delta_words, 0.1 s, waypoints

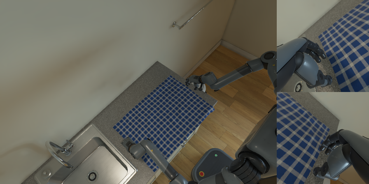R 277 1298 788, 1 100 -1, -71 1 70, 46, tips 17 15 123, 26 78 124, 6 78 124, -15 78 121. L -184 1298 344, 1 100 1, 71 0 -70, 46, tips 16 -15 123, 26 -78 125, 6 -78 125, -15 -78 121. Camera 2276, -9 86 50, 99 11 0

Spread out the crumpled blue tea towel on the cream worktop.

R left 10 down 30 tipaway 0 open 1t500500500i500500500r500501500 L right 10 down 30 away 20 tipaway 0t500500500i500500500m500499500r500501500
